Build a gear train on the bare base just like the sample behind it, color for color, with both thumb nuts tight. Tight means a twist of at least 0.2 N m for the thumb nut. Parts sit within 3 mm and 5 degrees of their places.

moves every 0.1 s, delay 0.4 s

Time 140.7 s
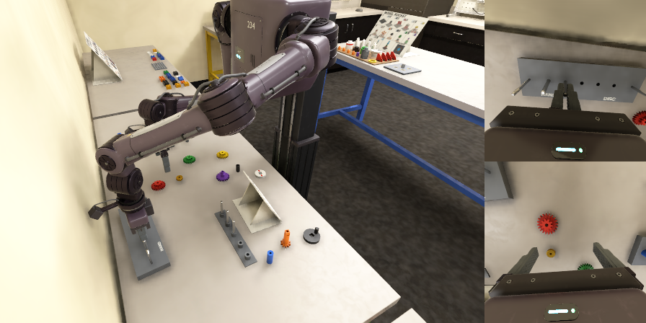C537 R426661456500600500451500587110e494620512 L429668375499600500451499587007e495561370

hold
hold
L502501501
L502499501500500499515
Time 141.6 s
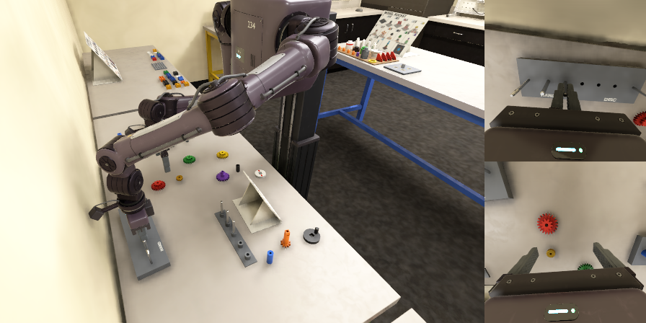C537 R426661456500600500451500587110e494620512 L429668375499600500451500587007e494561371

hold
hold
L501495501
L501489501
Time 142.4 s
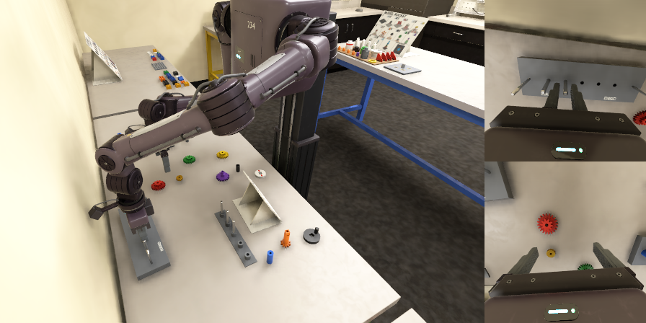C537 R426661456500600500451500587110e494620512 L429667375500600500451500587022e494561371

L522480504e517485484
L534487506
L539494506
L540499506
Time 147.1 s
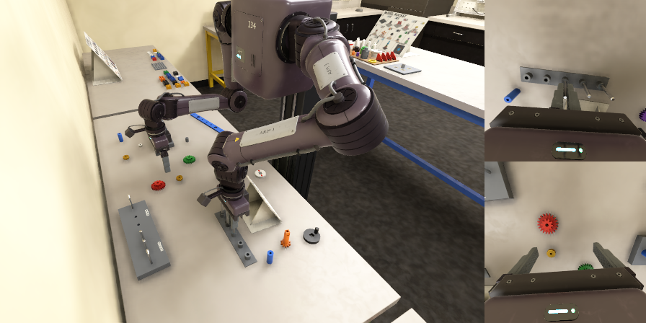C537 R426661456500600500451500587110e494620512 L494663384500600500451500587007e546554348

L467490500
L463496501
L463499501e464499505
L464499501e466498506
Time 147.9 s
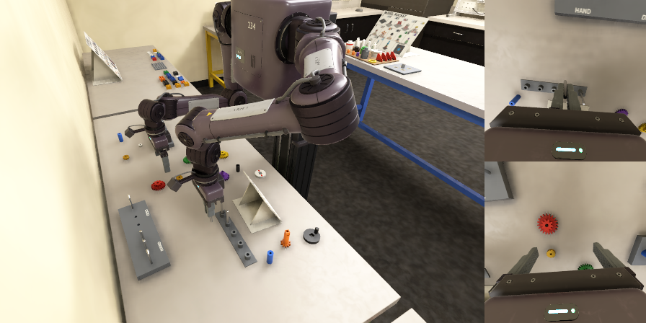C537 R426661456500600500451500587110e494621512 L473652384500600500451500587007e528551349

L463499501
L464499501
L464499500
L464499500
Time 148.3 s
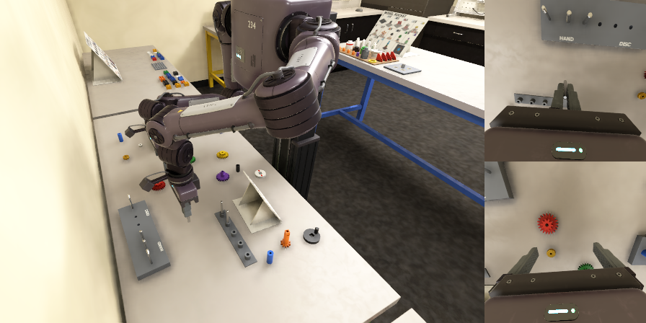C537 R426661456500600500451500587110e494620512 L459652383500600500451500587007e518551353

L464499501
L465500500
L471505500e474503524
L479512501
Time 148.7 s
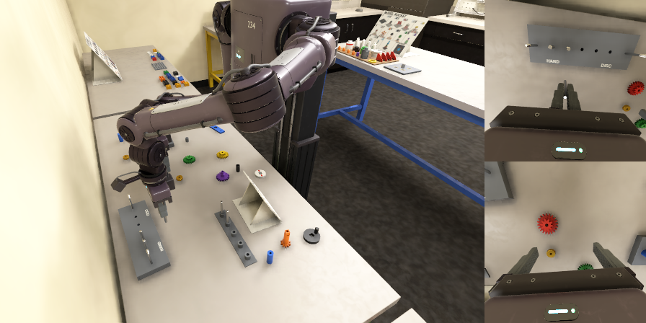C537 R426661456500600500451500587110e494620512 L440652383500600500451500587007e502553362

L489515500
L498517500
L501513500
L502509501
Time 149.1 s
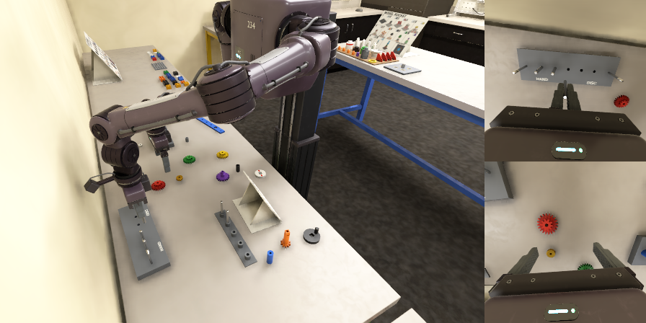C537 R426661456500600500451500587110e494620512 L427653383500600501451500587007e493554370

L501504501
hold
hold
hold
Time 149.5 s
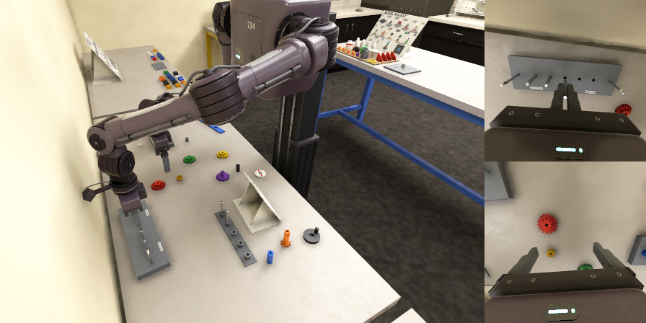C537 R426661456500600500451500587110e494620512 L424661383500600500451500587007e490558374

hold
hold
hold
hold
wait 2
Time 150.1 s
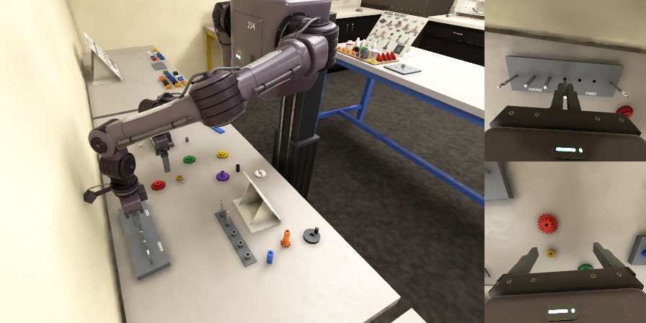C537 R426661456500600500451500587110e494621512 L424662383500600500451500587007e490559374

hold
L502499500
hold
L502499501
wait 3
L501500500
L500501500
hold
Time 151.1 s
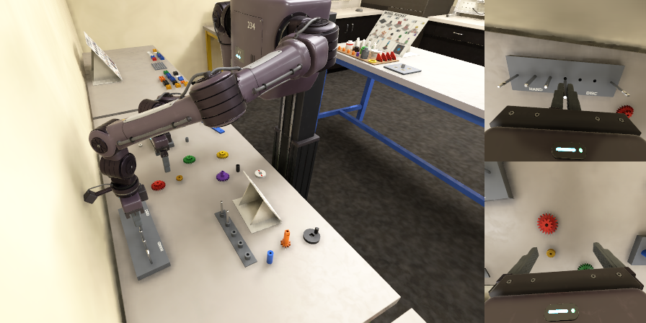C537 R426661456500600500451500587110e494621512 L424662383500600500451500587007e490559374

L500501501
L501502500
L501502500
L501501500
L501501501
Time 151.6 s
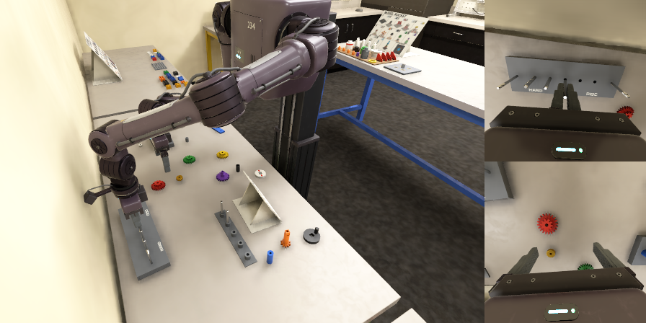C537 R426661456500600500451500587110e494620512 L424662383500600500451500587007e490559375

L501502501
L501502501
L501501501
L502502501
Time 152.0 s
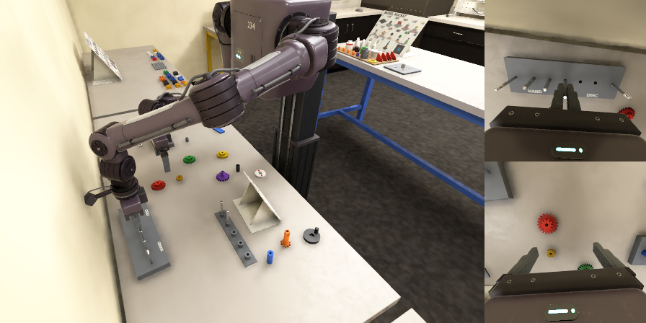C537 R426661456500600500451500587110e494621512 L424664383500600500451500587007e490560375

L502502501
L502502501
L502502501
L502502501
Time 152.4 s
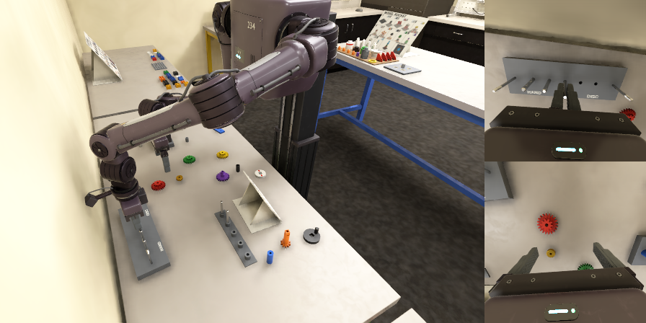C537 R426661456500600500451500587110e494621512 L423665383499600500451500587007e489561376

L502502501
L502502502
L502501502
L502501501
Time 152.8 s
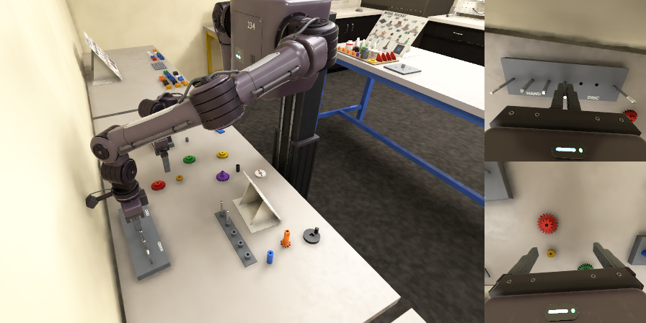C537 R426661456500600500451500587110e494621512 L423666383499600500451500587007e489561376

L502502501
L502502501
L502502501
L502502501
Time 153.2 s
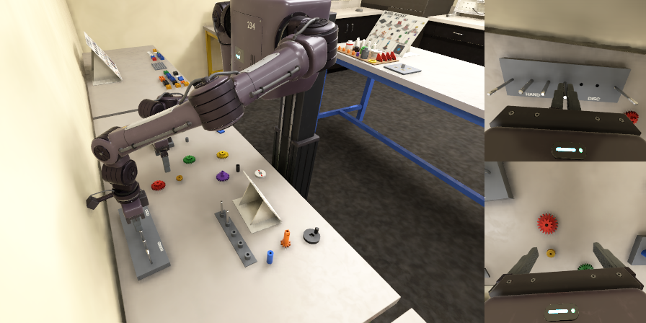C537 R426661456500600500451500587110e494620512 L423667383499600500451500587007e489562376

L502503501
hold
L502504501
hold
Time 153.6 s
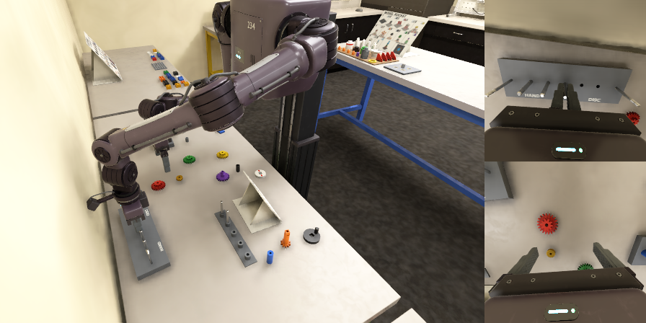C537 R426661456500600500451500587110e494620512 L423668383499600500451500587007e489563377

hold
L502502501
L502500501500500500515
hold
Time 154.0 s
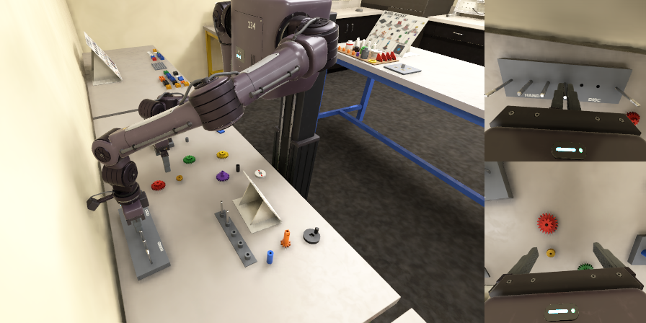C537 R426661456500600500451500587110e494620512 L423668383499600500451500587007e489563377

hold
hold
hold
hold
hold
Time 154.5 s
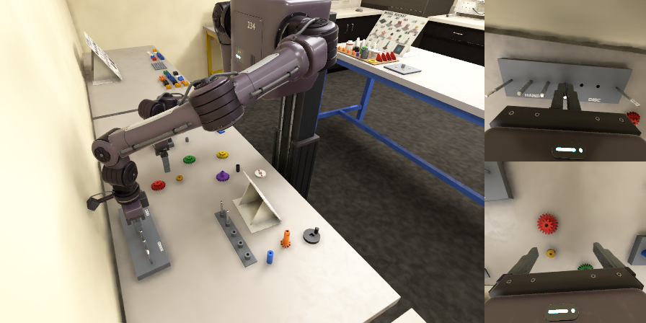C537 R426661456500600500451500587110e494621512 L423668383500600500451500587007e489563377

hold
L501494500
L502489500
L502484501
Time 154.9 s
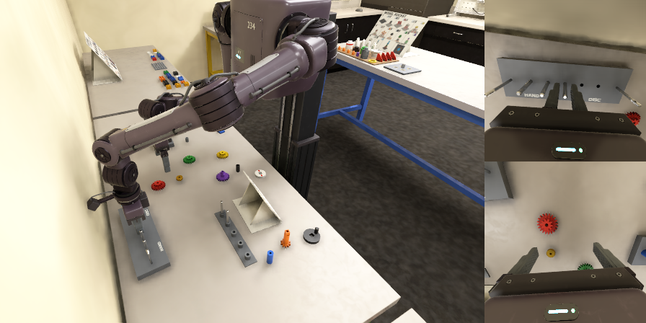C537 R426661456500600500451500587110e494621512 L424668383500600500451500587022e489563377

L502480501
L505476501e503485492
L510474503e508483488
L522480505e516488482
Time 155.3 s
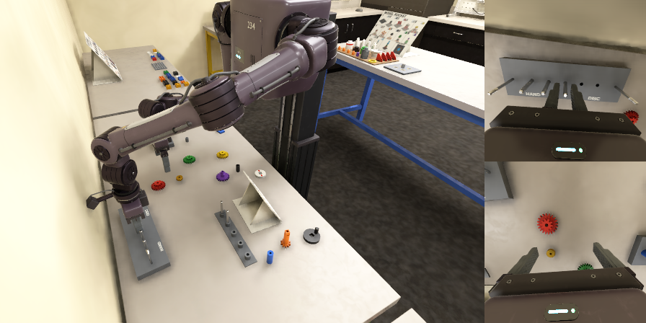C537 R426661456500600500451500587110e494620512 L424666383500600500451500587022e490562376

L534487507e523492478
L540495507e526496478
L541499507
L541500508
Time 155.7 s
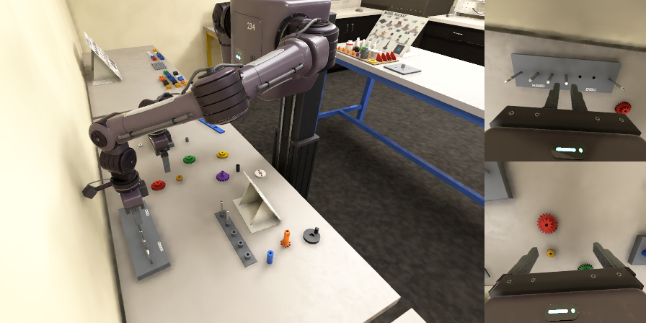C537 R426661456500600500451500587110e494621512 L426656383499600500451500587022e492555371

L540499508
L540499508
L540500509e525498488
L541500509e524498490
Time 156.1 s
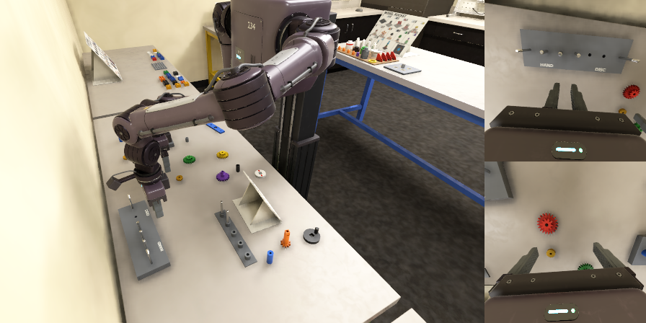C537 R426661456500600500451500587110e494621512 L444653386499600500451500587022e508553358

L540500508e526499490
L541500508e527501491
L540500508e526501493
L539503508e526502494
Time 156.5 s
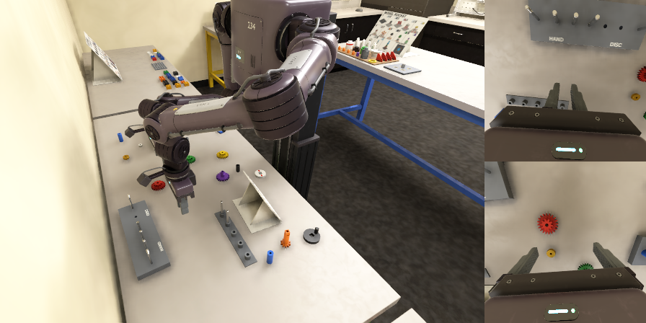C537 R426661456500600500451500587110e494620512 L462653389499600500451500587022e520552352

L537508508e523503496
L526516506
L514523503
L505524501
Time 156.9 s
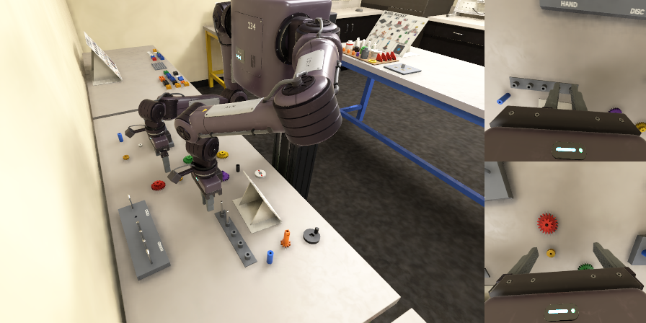C537 R426661456500600500451500587110e494621512 L478653392499600500451500587022e529552349

L501520501
L500515501
L501510502
L500504502
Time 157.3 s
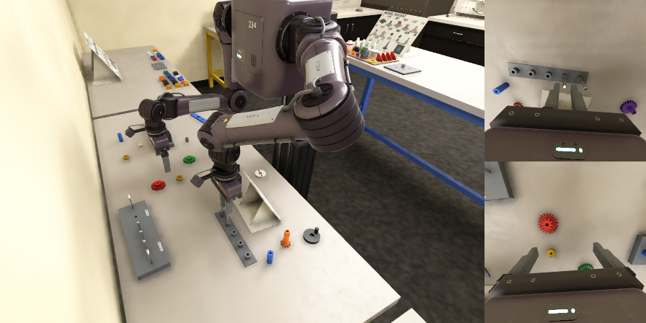C537 R426661456500600500451500587110e494620512 L490662394500600500451500587022e536557349

hold
hold
hold
hold
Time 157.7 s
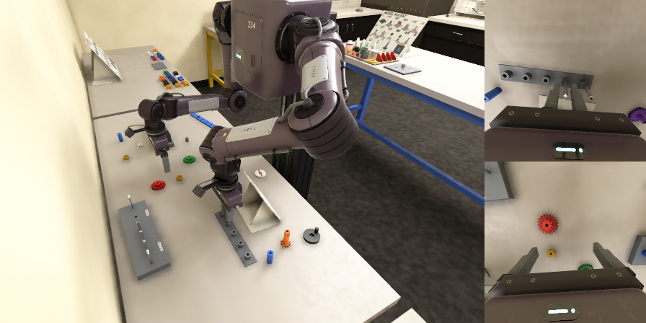C537 R426661456500600500451500587110e494620512 L490668394500600500451500587022e535559349

hold
hold
hold
L500500501500500500478
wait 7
